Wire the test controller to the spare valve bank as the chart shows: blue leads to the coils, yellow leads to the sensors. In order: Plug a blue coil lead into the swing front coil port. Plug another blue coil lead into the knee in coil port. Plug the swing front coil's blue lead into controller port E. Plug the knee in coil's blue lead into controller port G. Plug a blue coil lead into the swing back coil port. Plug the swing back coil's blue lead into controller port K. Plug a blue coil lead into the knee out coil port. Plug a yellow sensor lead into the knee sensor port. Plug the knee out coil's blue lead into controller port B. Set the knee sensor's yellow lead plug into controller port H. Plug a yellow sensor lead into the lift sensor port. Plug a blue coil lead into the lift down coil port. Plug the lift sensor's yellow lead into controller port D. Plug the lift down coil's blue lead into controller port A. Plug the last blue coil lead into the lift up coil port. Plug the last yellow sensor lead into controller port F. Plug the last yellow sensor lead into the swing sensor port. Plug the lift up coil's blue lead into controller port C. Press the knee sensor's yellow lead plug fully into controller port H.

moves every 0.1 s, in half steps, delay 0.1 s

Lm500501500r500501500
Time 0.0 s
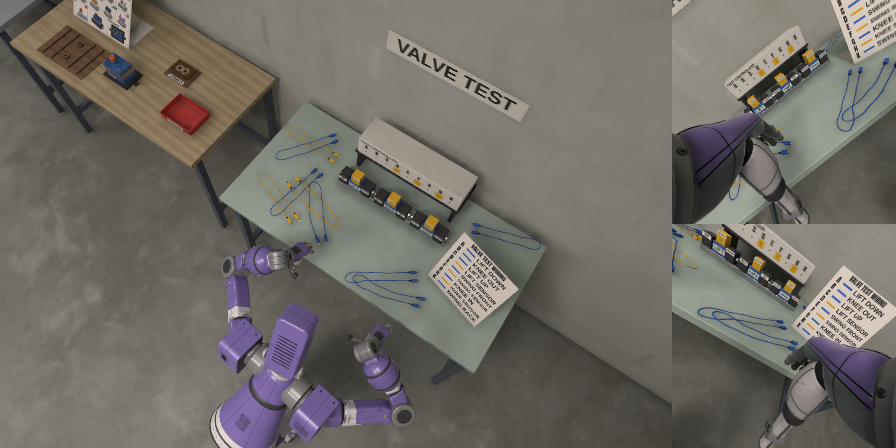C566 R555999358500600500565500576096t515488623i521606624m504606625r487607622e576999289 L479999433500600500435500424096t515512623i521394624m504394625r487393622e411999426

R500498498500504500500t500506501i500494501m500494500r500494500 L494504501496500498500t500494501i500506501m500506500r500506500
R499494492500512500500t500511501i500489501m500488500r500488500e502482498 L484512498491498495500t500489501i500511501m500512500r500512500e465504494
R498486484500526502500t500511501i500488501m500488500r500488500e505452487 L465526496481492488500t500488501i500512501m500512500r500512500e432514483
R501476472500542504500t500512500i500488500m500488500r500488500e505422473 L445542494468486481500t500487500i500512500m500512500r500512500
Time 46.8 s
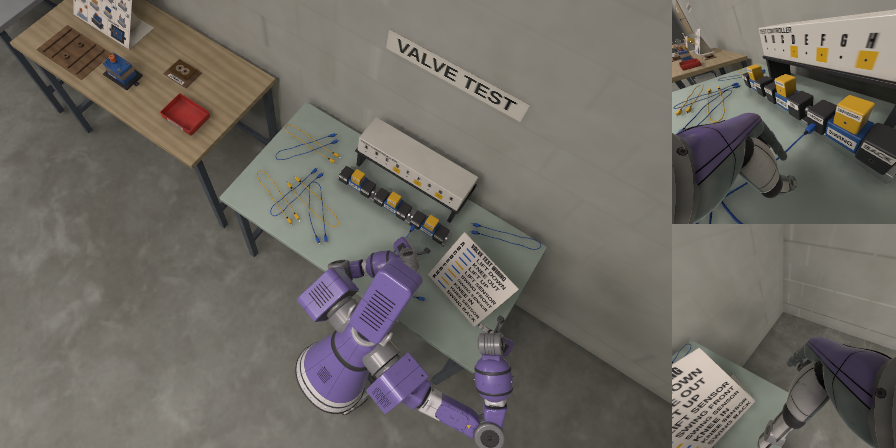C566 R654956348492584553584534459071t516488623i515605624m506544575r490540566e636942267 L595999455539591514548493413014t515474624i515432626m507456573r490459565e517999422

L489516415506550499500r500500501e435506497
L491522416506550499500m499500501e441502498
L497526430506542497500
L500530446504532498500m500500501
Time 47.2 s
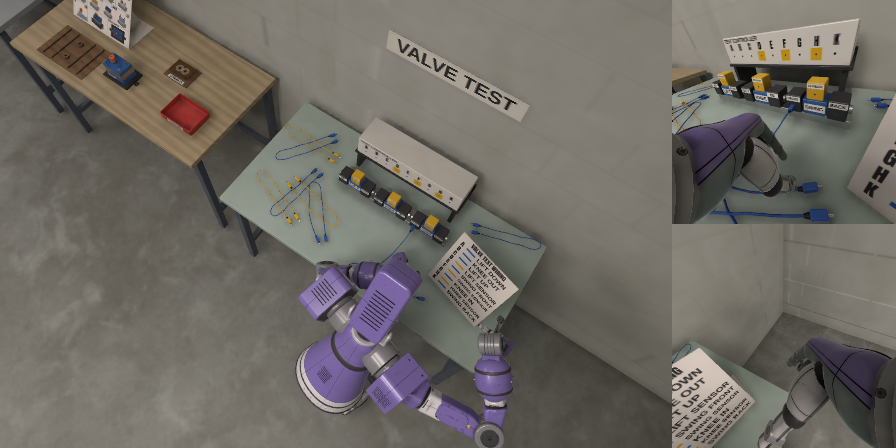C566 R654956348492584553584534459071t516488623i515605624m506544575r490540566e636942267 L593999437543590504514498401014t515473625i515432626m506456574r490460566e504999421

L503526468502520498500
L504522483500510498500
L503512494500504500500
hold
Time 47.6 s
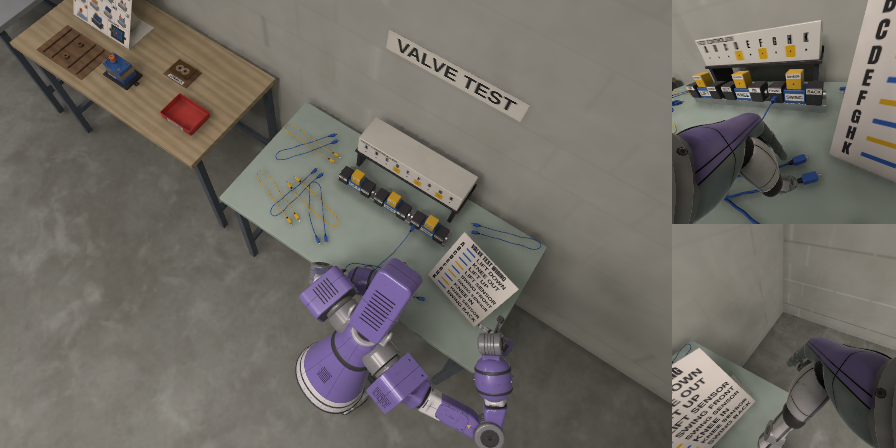C566 R654956348492584553584534459071t516488623i515605624m506544575r490540566e636942267 L594999429544590499497500400014t515473625i515432626m507457574r490460566e499999420

L500500500
hold
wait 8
L508506501500502500500
L518514502500504500500
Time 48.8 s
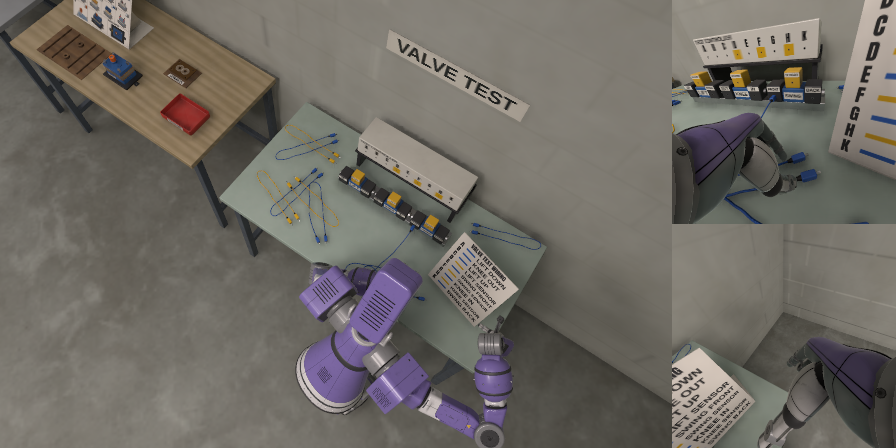C566 R654956348492584553584534459071t516488623i515605624m506544575r490540566e636942267 L594999428544590499497500400014t515473625i515432626m507457574r490460566e499999420

L530526501498506500500
L536534498498508500500
L530540497
L520538498500504498500e510502497
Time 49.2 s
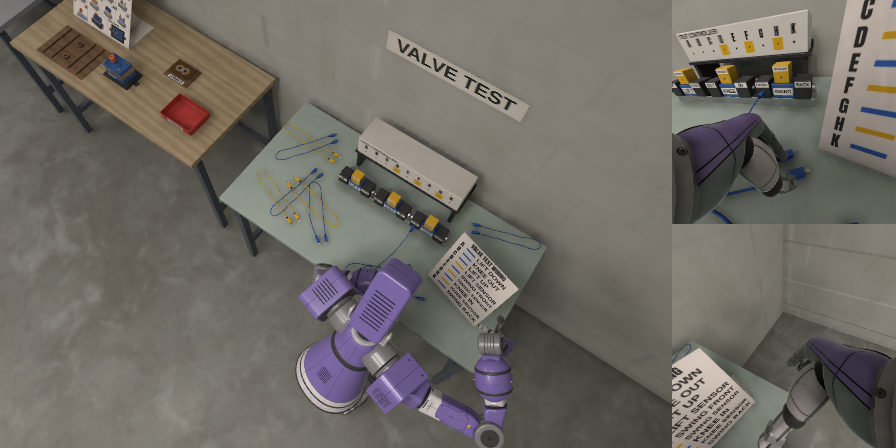C566 R654956348492584553584534459071t516488623i515605624m506544575r490540566e636942267 L600999428543590496492500400014t515473625i515432626m507457574r490460566e502999419

L510530499
L502518502
hold
hold
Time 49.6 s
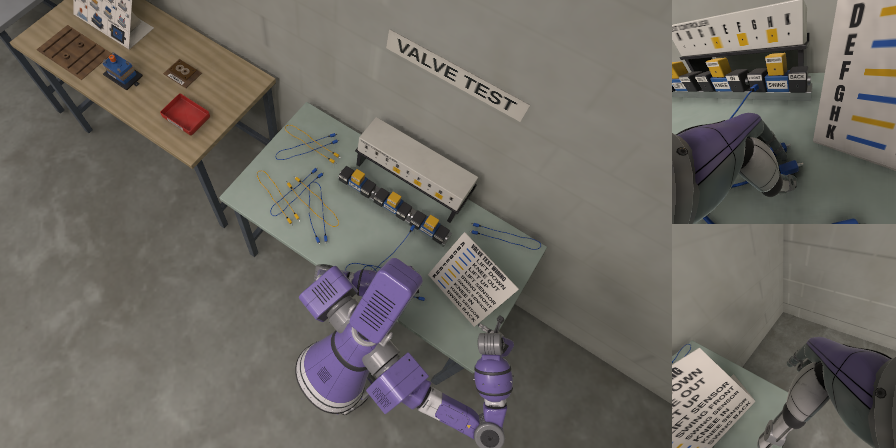C566 R654956348492584553584534459071t516488623i515605624m506544575r490540566e636942267 L602999428544590496491500400014t515473625i515432626m507457574r490460566e504999418

L500502500
Lt500499500i500502500
Li500503500
Lt500494500i501506500
Li501507500
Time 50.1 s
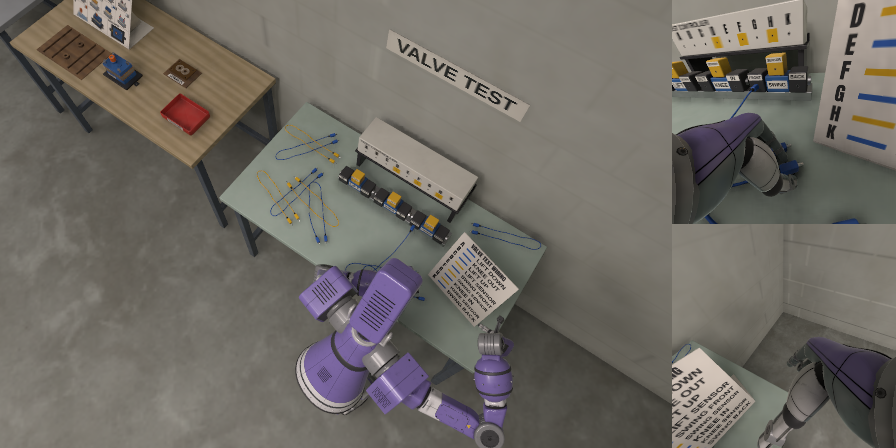C566 R654956348492584553584534459071t516488623i515605624m506544575r490540566e636942267 L602999428544590496491500400013t516473625i515434626m507457574r490460566e503999418

Lt499494500i500507500
L500500502t499494500i500506500
L500494502t499494500i501507500
L498486502t500495498i501505498
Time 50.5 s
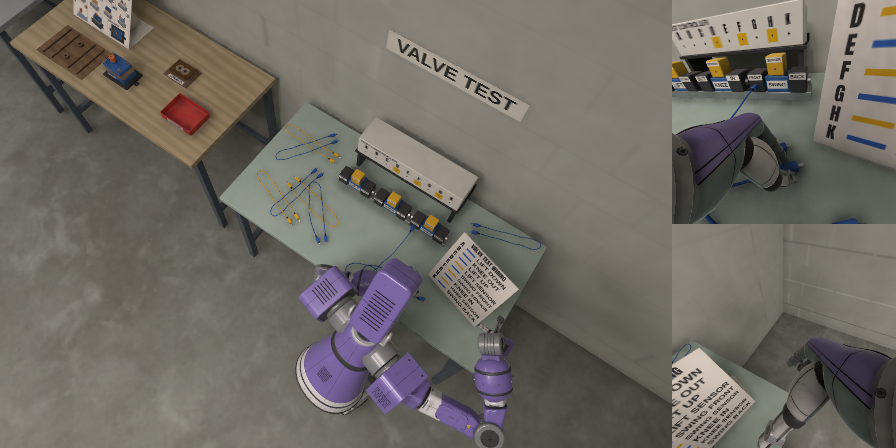C566 R654956348492584553584534459071t516488623i515605624m506544575r490540566e636942267 L602999428544590495491499400004t516467625i516441626m507456574r490460566e503999418

L498474500t501488496i502513495m500500497r500500498
L496464500t501486495i502514494r500500497
L494456501t501488496i502511496m500500497
L494452501m500500497r500500497
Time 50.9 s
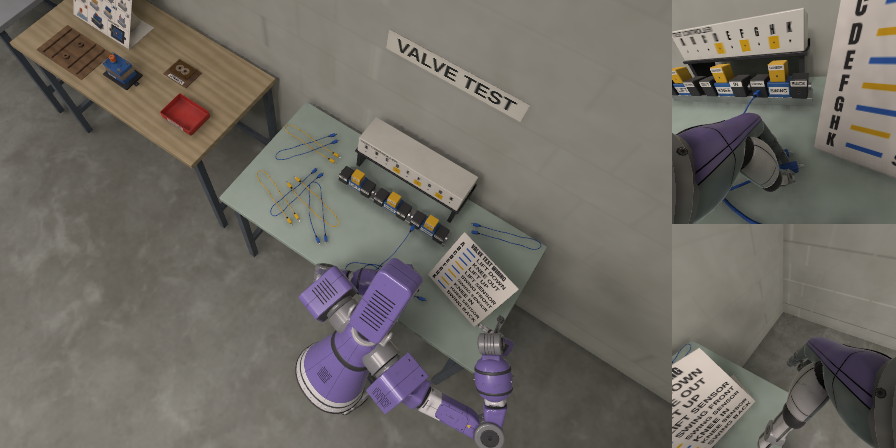C566 R654956348492584553584534459071t516488623i515605624m506544575r490540566e636942267 L601999428544590496491500400002t515466625i516443626m507456572r490460564e503999419

L496456500m500500497r500500497e506490515
L496468500t501489497m500500497
L498480500m500500497r500500497
L498490500
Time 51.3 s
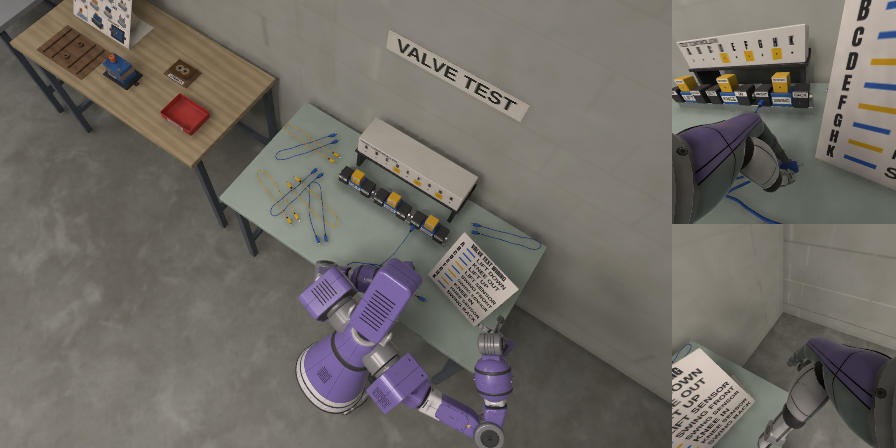C566 R654956348492584553584534459071t516488623i515605624m506544575r490540566e636942267 L600999428544590496491500400002t515466624i516442626m507456569r490460561e504999422

Lt502489497m500500497r500499497
L500500500
Lm500500497r500499498
hold
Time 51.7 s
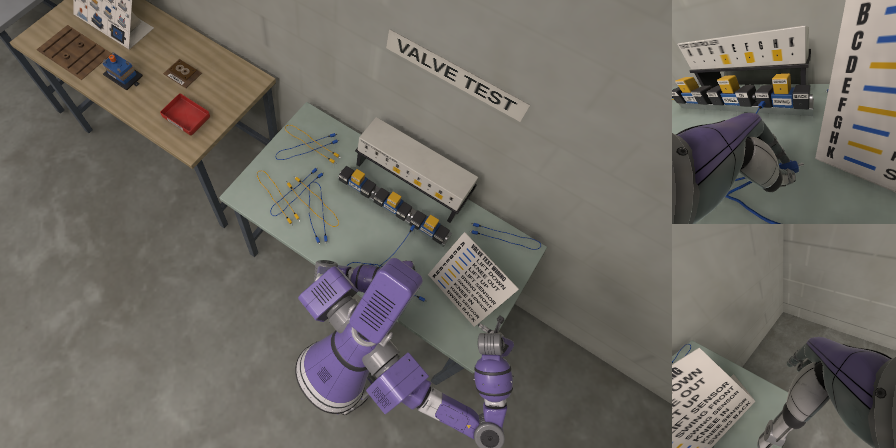C566 R654956348492584553584534459071t516488623i515605624m506544575r490540566e636942267 L600999429544590496491500400002t516467625i516442626m507456565r490459558e504999422

hold
Lm500499498r500499499
hold
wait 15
L498486502
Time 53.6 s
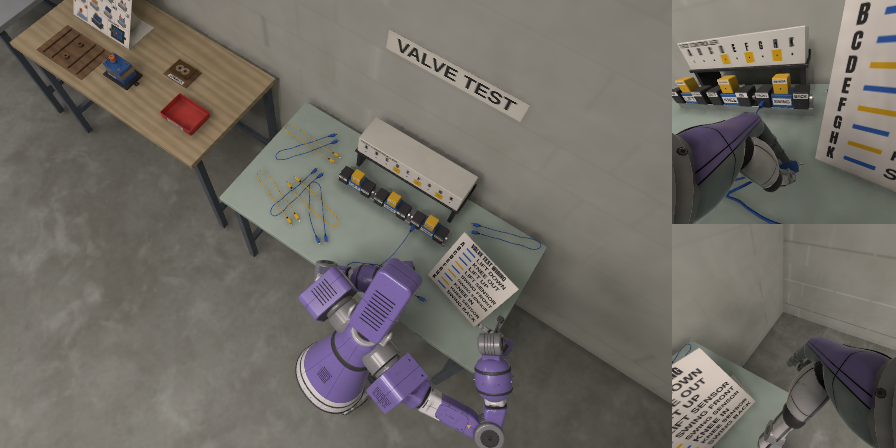C566 R654956348492584553584534459071t516488623i515605624m506544575r490540566e636942267 L600999428544590496491500400003t516467625i516442626m507455562r490457556e504999422

L495470509498500500500t502488496r500499500
L485448530494494501500
L473436553488486501500
L464440574486476501500e491476533
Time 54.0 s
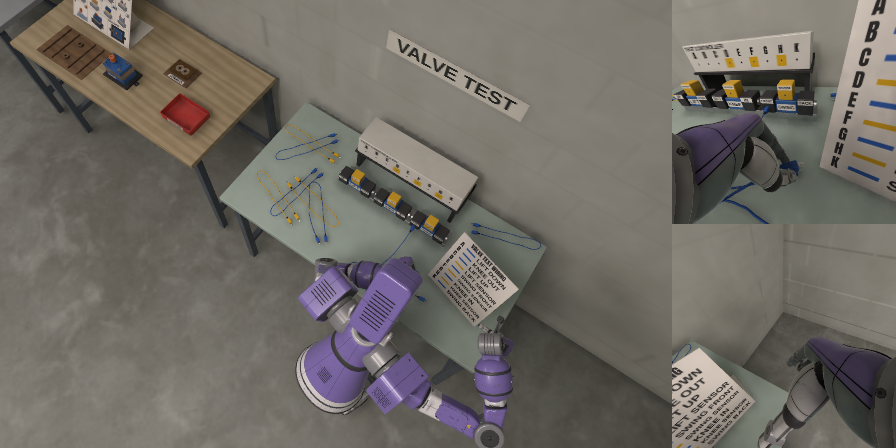C566 R654956348492584553584534459071t516488623i515605624m506544575r490540566e636942267 L598999433544589494494497400002t517466624i516442626m507455562r490457556e504999424

L457458585486466499500e489478529
L457478589488458499500
L461498587490452499500
L463510586494448499500t502487496i502513495
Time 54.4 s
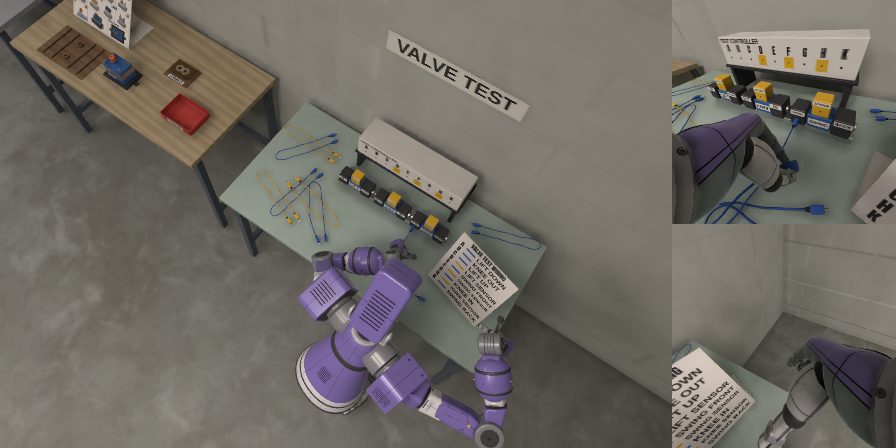C566 R654956348492584553584534459071t516488623i515605624m506544575r490540566e636943267 L589999450546589497520487403002t517466624i516442626m507455562r490457556e502999429

L464520582496448498500t501485495i502515494
L468526582498446500500t502482494i503518493e516500500
L476534579500446502500t502480493i504519492
L482542574502446502500t502477492i504522491
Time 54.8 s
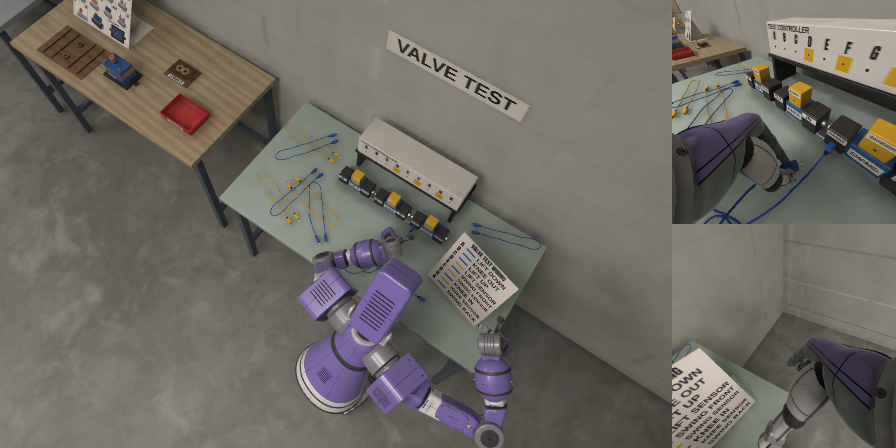C566 R654956348492584553584534459071t516488623i515605624m506544575r490540566e636942267 L582999469545588512555483418002t517466624i516443625m507455562r490457556e503999429

L485550568502446502500t502476490i503524489
L495550565502450504500i501525488
L505548564502458504500
L511536551502472504500i505524489
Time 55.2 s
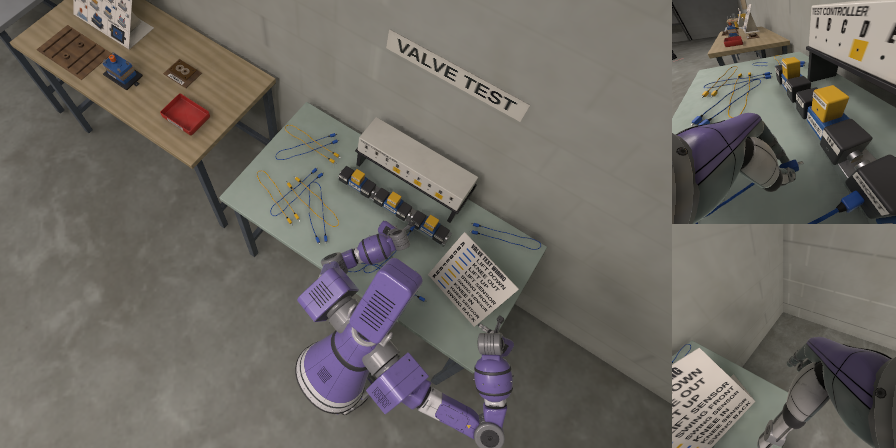C566 R654956348492584553584534459071t516488623i515605624m506544575r490540566e636942267 L579999484536589527581485443001t517465624i516442626m507455562r490457556e513999427

L514522533502488502500
L516510522502496500500
L516504516t502480493i504522491
L514498515t501487496i502515495r500500499
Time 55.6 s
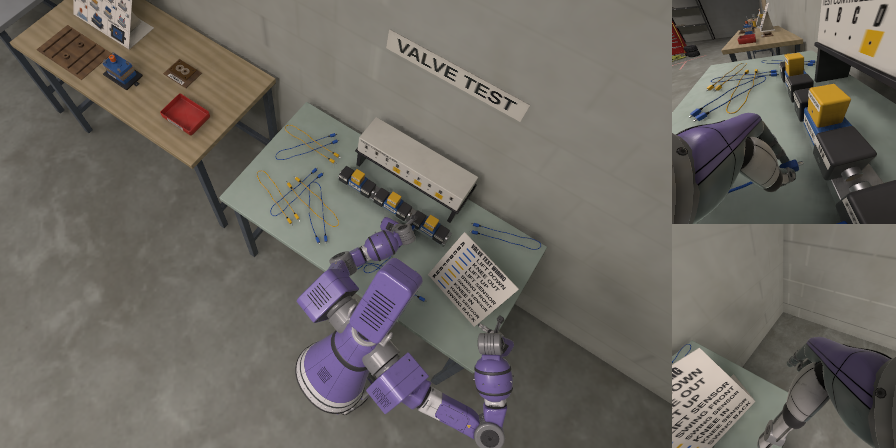C566 R654956348492584553584534459071t516488623i515605624m506544575r490540566e636942267 L582999491532589531586486451001t517465624i516442626m507455562r490457556e522999428

L509498511t501490497i502512496
L507496509
L503498506
hold
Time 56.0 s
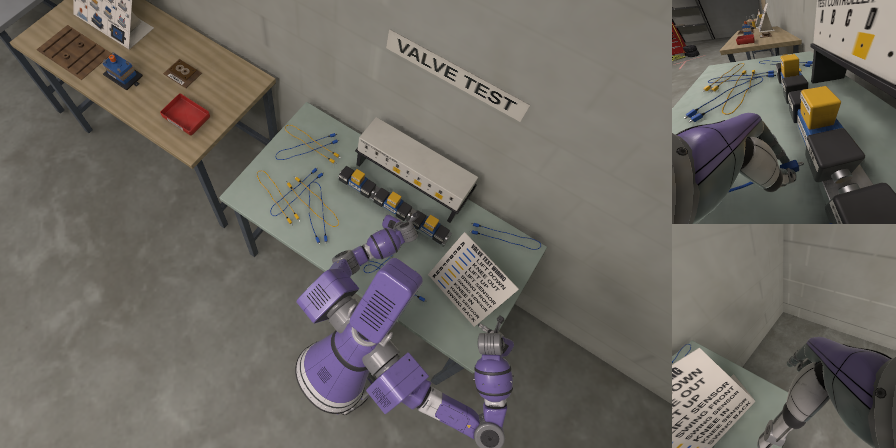C566 R654956348492584553584534459071t516488623i515605624m506544575r490540566e636942267 L583999493532589531586486451002t517466624i516442626m507455562r490457555e524998429

hold
hold
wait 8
L502498504498506502500e497492510
L505498506496510502500
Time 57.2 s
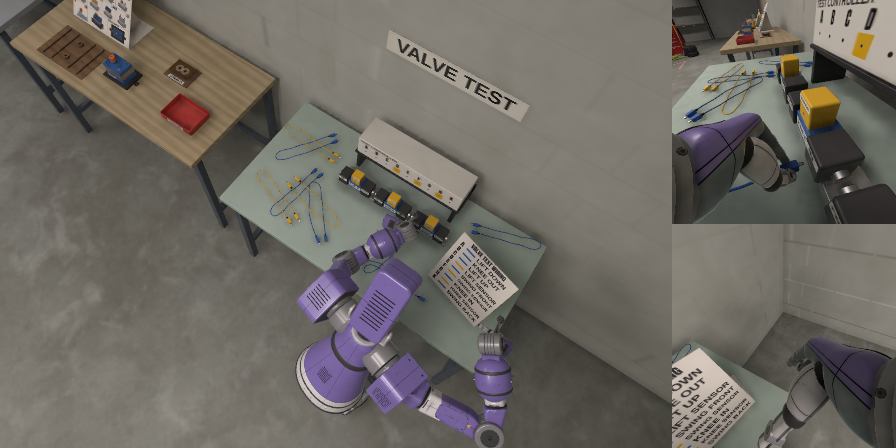C566 R654956348492584553584534459071t516488623i515605624m506544575r490540566e636942267 L583999493533589531586486450002t517466624i516442626m507455562r490457555e524998429

L505496508496510502500
L505498506496506500500
L505498508
L505500508t500490497i502511496
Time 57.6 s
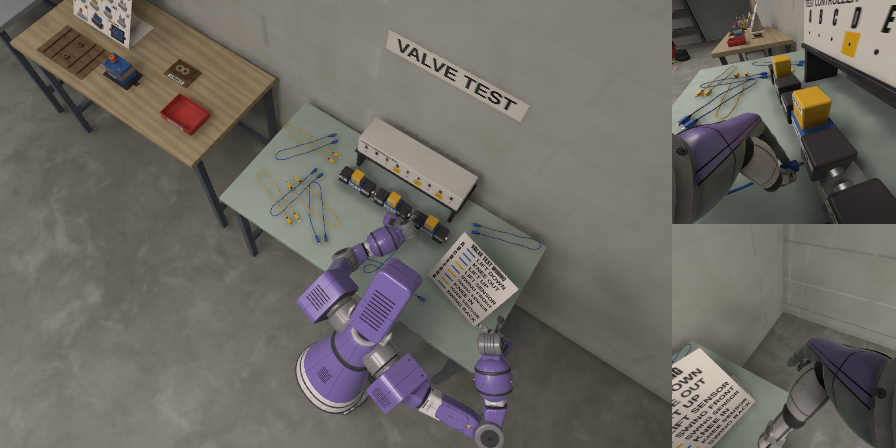C566 R654956348492584553584534459071t516488623i515605624m506544575r490540566e636942267 L584999495533590527583486446002t517466624i516442626m507455562r490457555e524996431

L505500508
L505500508
L505500508
Lt501488496i502514495
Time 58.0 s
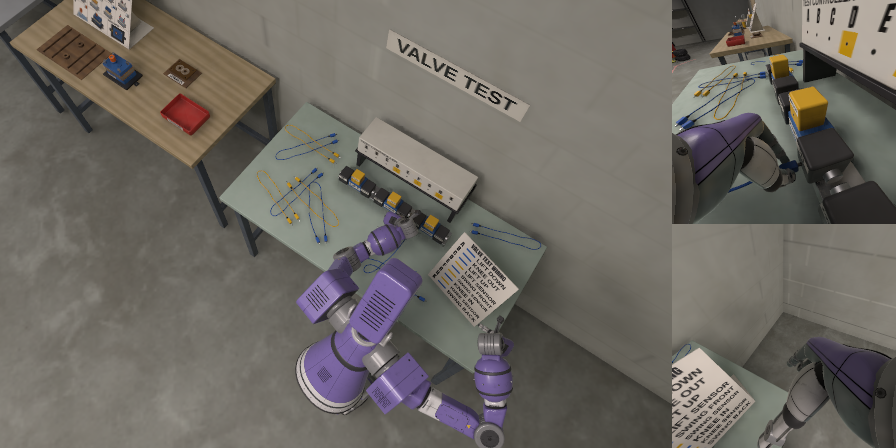C566 R654956348492584553584534459071t516488623i515605624m506544575r490540566e636942267 L585999496533591527583486446002t516466624i516442626m507455562r490457555e525996431

Lt502486495i503516494
Lt502483495i503518493
Lt503481493i504520491
Lt503479492i504523490
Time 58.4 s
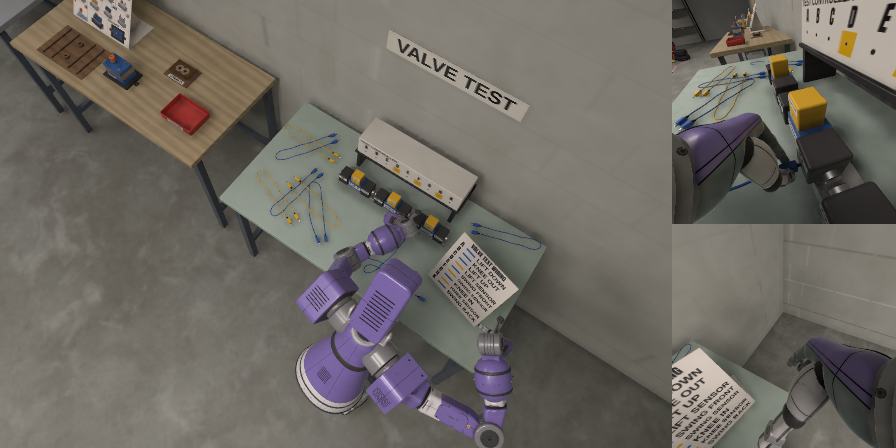C566 R654956348492584553584534459071t516488623i515605624m506544575r490540566e636942267 L585999496533591527583486446002t515465624i516442626m507455562r490457555e526995431

Lt503479492
Li502524489
hold
L504500502
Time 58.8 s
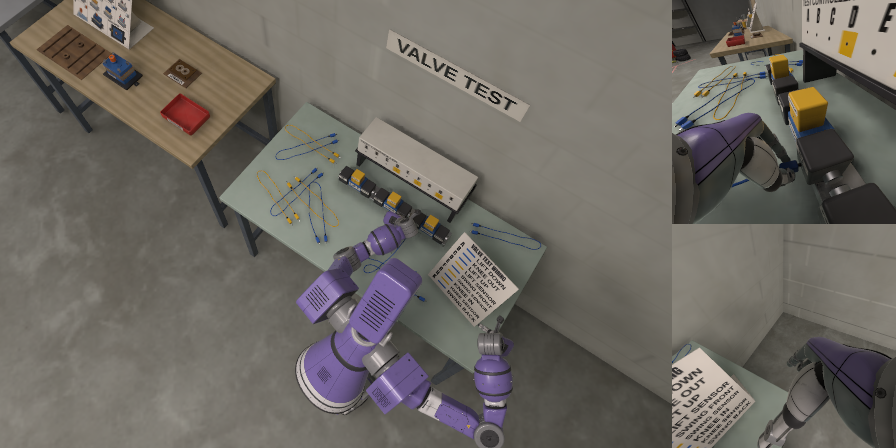C566 R654956348492584553584534459071t516488623i515605624m506544575r490540566e636942267 L585999496533590527583486446001t516465624i516442625m507455562r490457555e526995431

hold
Lt504479492i504523490
hold
hold
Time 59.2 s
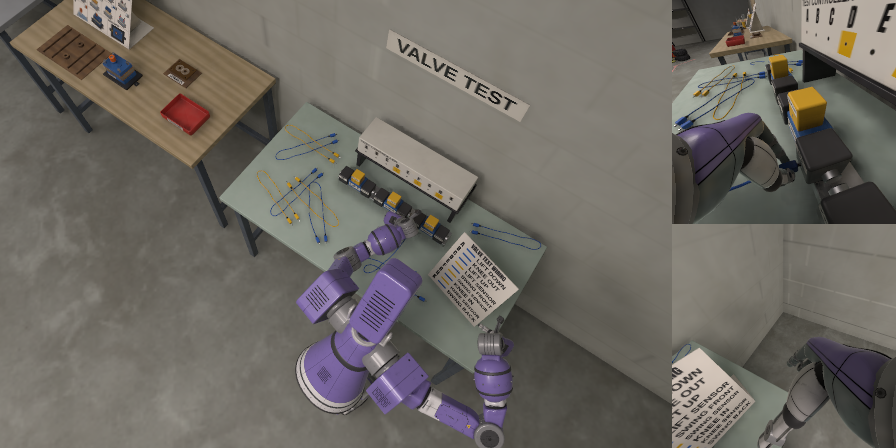C566 R654956348492584553584534459071t516488623i515605624m506544575r490540566e636942267 L585999496533591527583486446001t516465624i517442626m507455562r490457555e526995431

L506500503
L509500505502498500500t504474489i503529486
L511498505502496500500t505473488i503530484
L513498507500494500500i504530485
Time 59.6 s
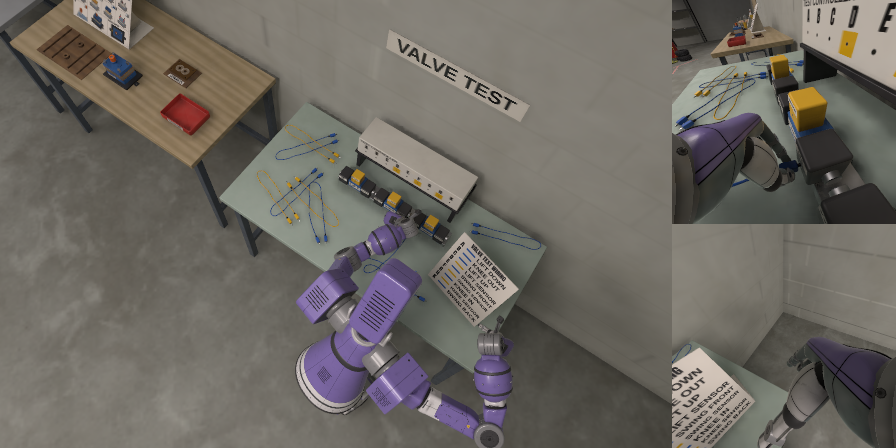C566 R654956348492584553584534459071t516488623i515605624m506544575r490540566e636942267 L585999497532590528584486447001t515465624i517442626m507455562r490457555e526995431

L511500507500494500500
L511500509i506529486
L511500511
L513498513502500498500
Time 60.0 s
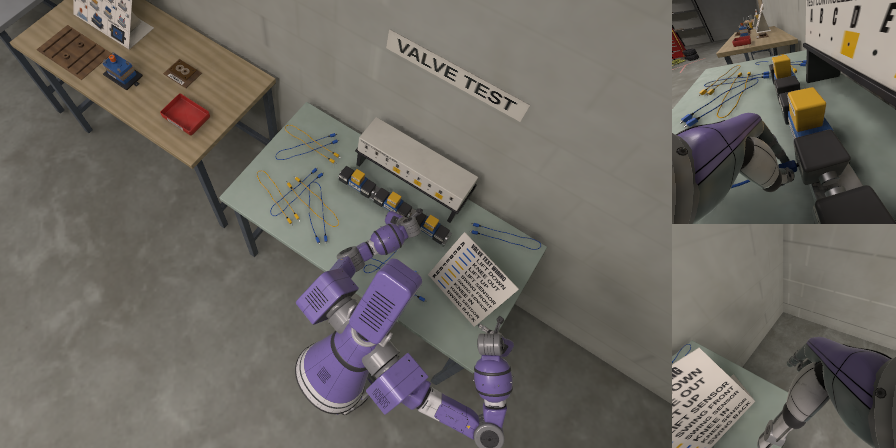C566 R654956348492584553584534459071t516488623i515605624m506544575r490540566e636942267 L586999497531591528586487450001t515464624i516442626m507455562r490457555e529994431

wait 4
Lt508475489
hold
hold
hold
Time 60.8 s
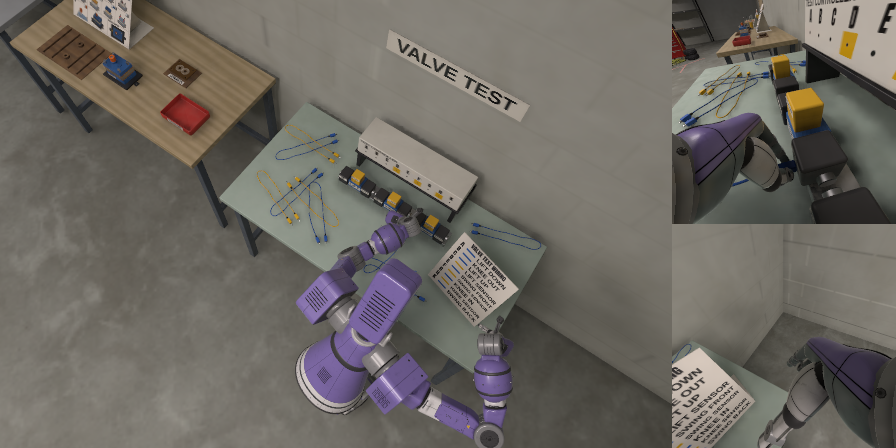C566 R654956348492584553584534459071t516488623i515605624m506544575r490540566e636942267 L587999498531591529586487450000t514464624i516441626m507455562r490457555e530994432

hold
hold
hold
hold
Lt509475489
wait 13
Lt510475489
hold
hold
hold
hold
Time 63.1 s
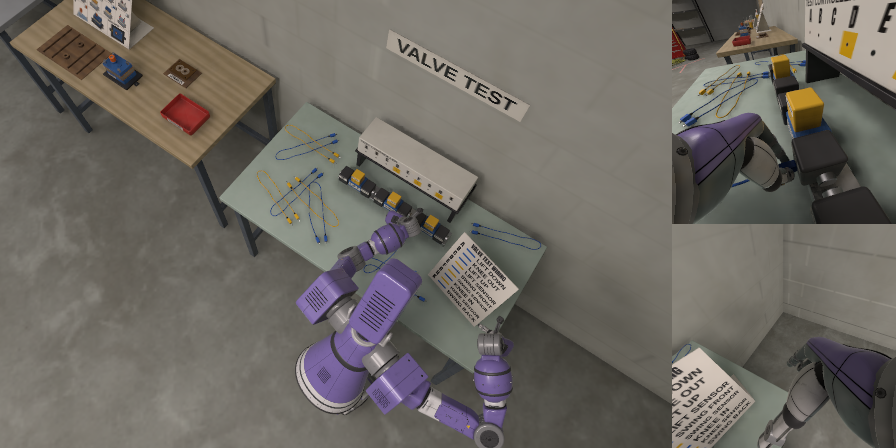C566 R654956348492584553584534459071t516488623i515605624m506544575r490540566e636942267 L587999498531591528586487450001t515464624i516441626m507455562r490457555e530994431

hold
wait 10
L506496503
L502496502t508481493i504523490
L500496502t502493498i501508497
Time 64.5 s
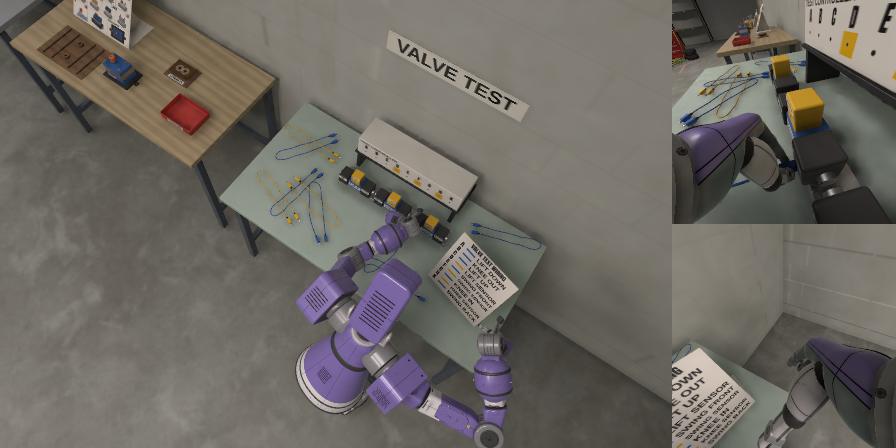C566 R654956348492584553584534459071t516488623i515605624m506544575r490540566e636942267 L586999497531591529586486450001t516464624i516441626m507455562r490457555e530994431

L500496502t499500500i499500500
L500494502t499501500i499499500
L496490498t500502500i499499500
L489480489502502500500t500502499i499499499
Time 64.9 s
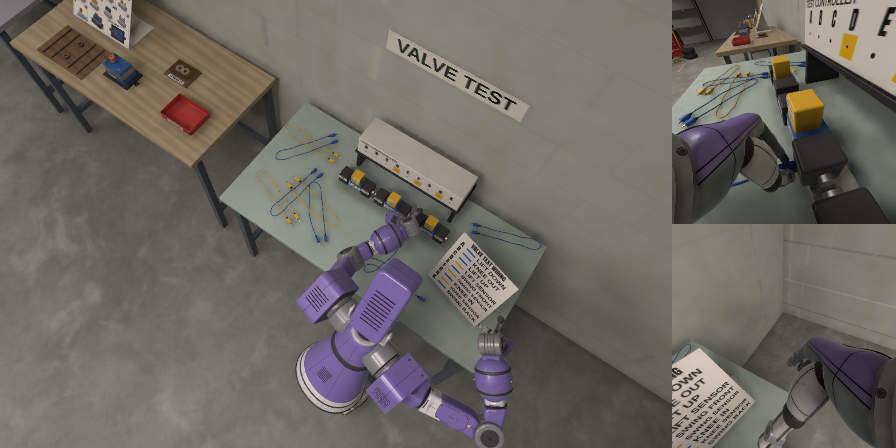C566 R654956348492584553584534459071t516488623i515605624m506544575r490540566e636942267 L586999498532590529585486450004t515466624i516439626m507455562r490457555e529994431

L480468482506508499500t500505500i499495499m500500502r500501502
L467456477514524495500t500507500i499493499m500503504r500501505
L457450472521542488500i500495500m500500505r500501505
L450450461516552482500m500502505r500501505e354510503
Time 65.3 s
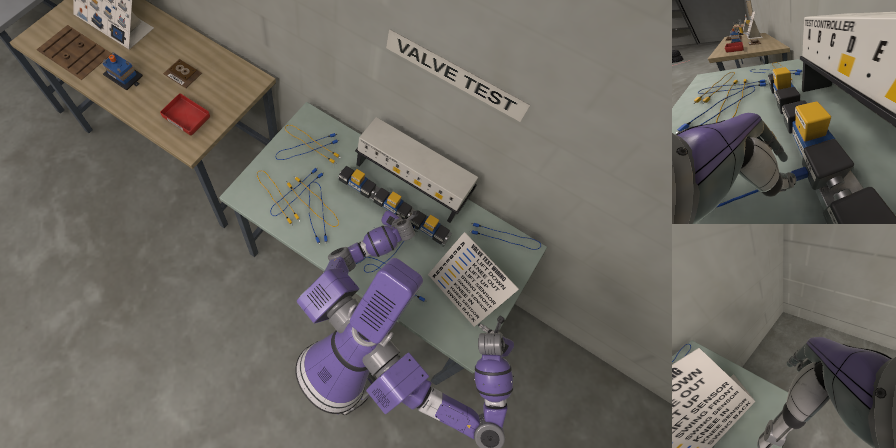C566 R655956348492584553584534459071t516488623i515605624m506544575r490540566e636942267 L582999494538587531578488439011t515471624i515434625m507457565r490458558e520997431

L449450451506554481500m499500507r500501505e352490506
L451450439492552483500m499500505r500501505
L458450428482550486500m500499504r500501504
L458450424475544491500
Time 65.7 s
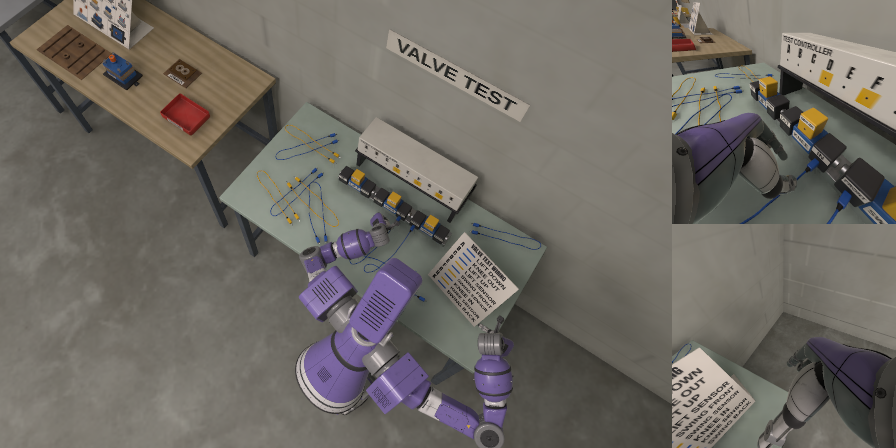C566 R654956348492584553584534459071t516488623i515605624m506544575r490540566e636943267 L572999482557580515549481415014t515473624i515432626m506457572r490459565e491997432

L458452424472538497500m500500502
L467460435472530501500e451464509
L478468446474524503500
L486480461480516502500
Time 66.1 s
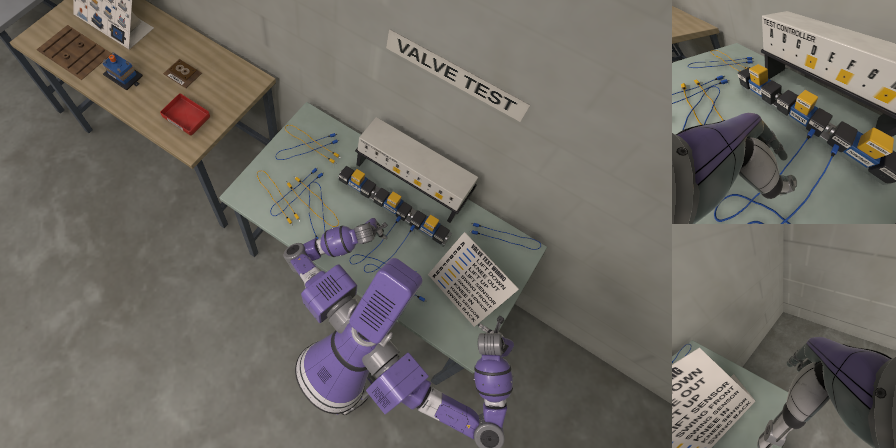C566 R654956348492584553584534459071t516488623i515605624m506544575r490540566e636943267 L565999466560579486527464411014t515473624i515432626m506457574r490460566e475990432

L491490475488510501500
L495496488494504503500
hold
L500500500
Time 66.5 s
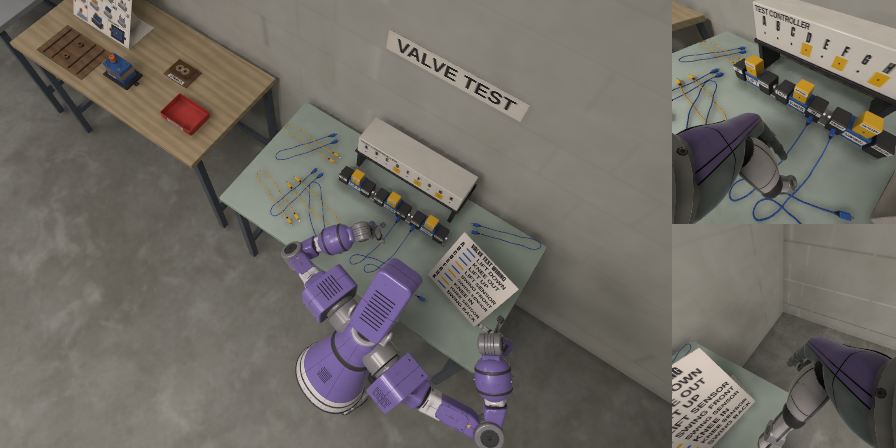C566 R654956348492584553584534459071t516488623i515605624m506544575r490540566e636943267 L563999461557579477522458412014t515473624i515432626m506457574r490459566e473987433

hold
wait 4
B504501500
B516505501
B531510502
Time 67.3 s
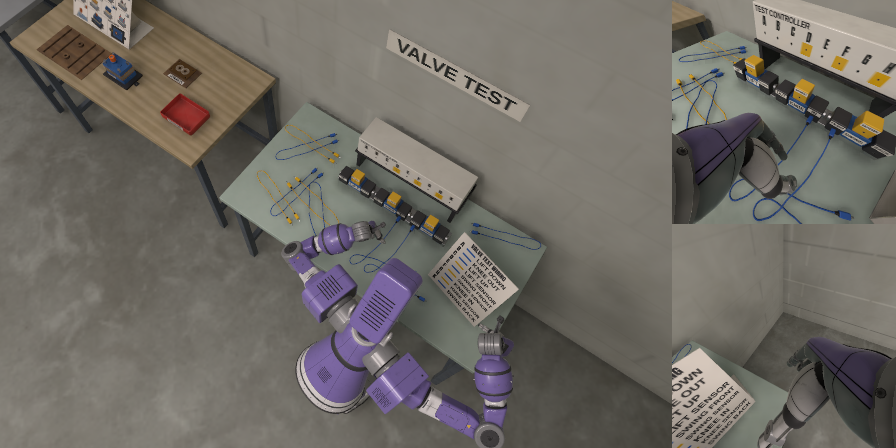C566 R655955348492584553584534459071t516488623i515605624m506544575r490540566e636943268 L563999461557579477522458412014t515473624i515432626m506457574r490459566e474987433

B541513503
B540513503
B531510502
B515505501
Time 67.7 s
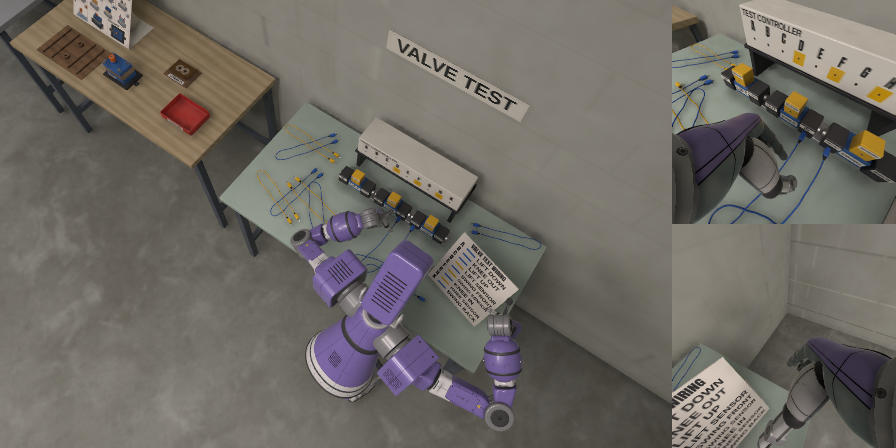C566 R665956365491585553585534459071t516488623i515605624m506544575r490540566e645943281 L572999477557579477523458412014t515473624i515432626m506457574r490459566e481987445

hold
hold
hold
hold
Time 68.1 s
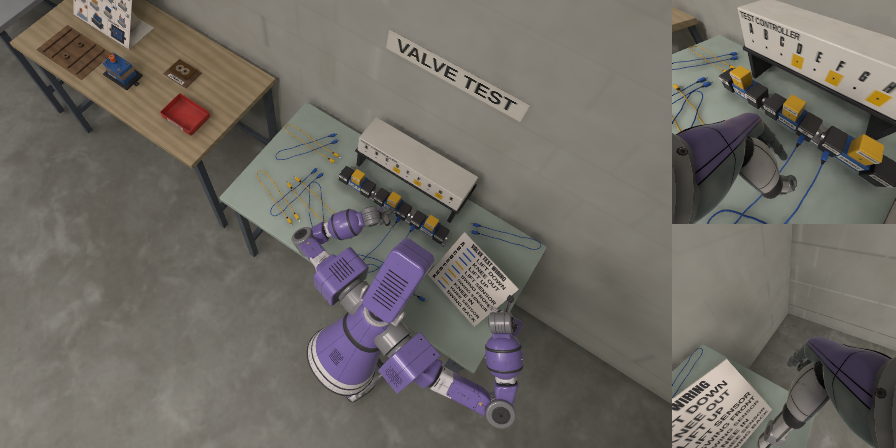C566 R665955365491584553585534459071t516488623i515605624m506544575r490540566e647942285 L572999477558579477523458412014t515473624i515432626m506457574r490459566e483987449

hold
hold
hold
hold
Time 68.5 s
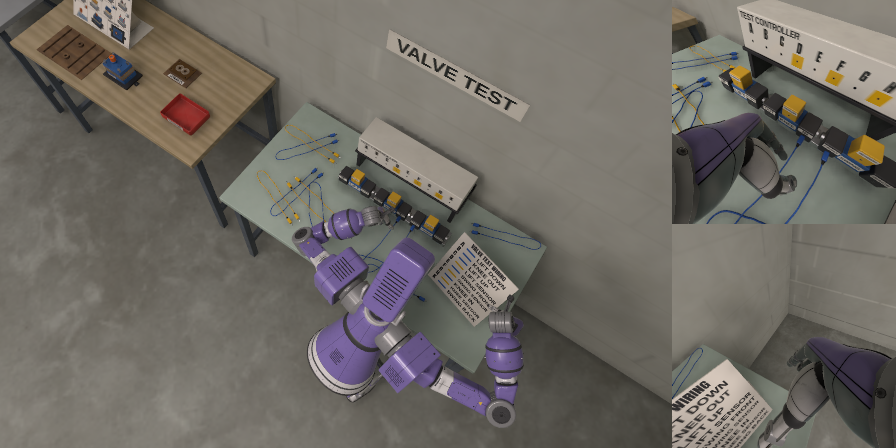C566 R665956366491584553585534459071t516488623i515605624m506544575r490540566e647943285 L573999478557579477523458412014t515473624i515432626m506457574r490459566e483987449

hold
hold
hold
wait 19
L505504487502504502500
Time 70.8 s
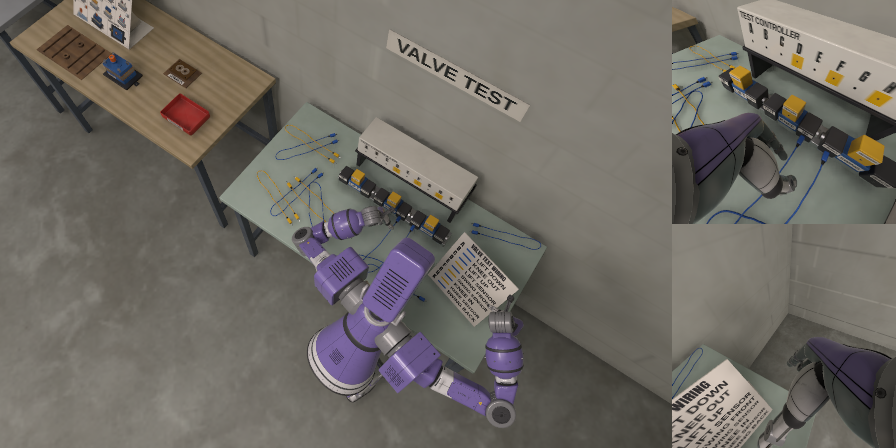C566 R665956366491584553585534459071t516488623i515605624m506544575r490540566e647942285 L573999478557579477523458412014t515473624i515432626m506457574r490459566e483987449

L513512468504508504500
L524520439511514505500
L534526418515518508500
L540530399517524510500
